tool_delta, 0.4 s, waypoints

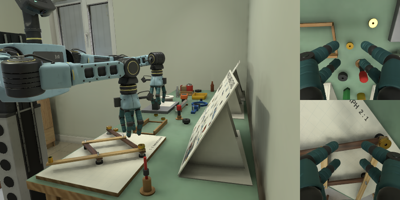R -80 254 734, 0 100 0, 40 0 -92, 37, tips 19 -27 131, 19 27 131, -19 26 131, -19 -27 131. L 31 234 1117, -1 100 0, 42 0 91, 36, tips 19 26 131, 19 -26 131, -19 -26 131, -19 26 131. Base. Camera 326, -1 20 98, 100 5 0

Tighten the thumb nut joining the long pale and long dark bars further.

R507528503500500442499t500500500i500500500m500499500r500500500 L500500500t500500500i500501500m500500500r500501501 B500500500
